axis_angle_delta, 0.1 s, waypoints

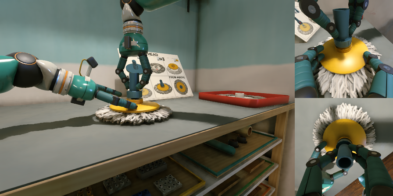R 558 -263 93, 0 0 -100, -79 -62 0, 20, tips 0 -19 145, 12 18 146, -12 18 146. L 555 -224 47, 0 -94 -35, -100 3 -9, 100, tips 0 59 145, 12 -58 147, -12 -58 146. Base. Camera 165 -51 114, 82 -55 -14, -56 -83 0

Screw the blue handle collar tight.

right position: 0.1 0.1 -0.1; rotation: 0.00 0.00 -1.00 41.9; gripper: 0.6; thumb: 0.0 2.8 -1.4; index: 0.0 -2.1 -0.9; middle: 0.0 -2.3 -1.0
left position: 0.0 0.0 -1.2; rotation: 0.88 -0.47 -0.04 1.7; gripper: 8.5; thumb: 0.0 -0.3 0.0; index: 0.0 0.0 0.0; middle: 0.0 0.4 0.1
base: 0.0 0.0 0.0
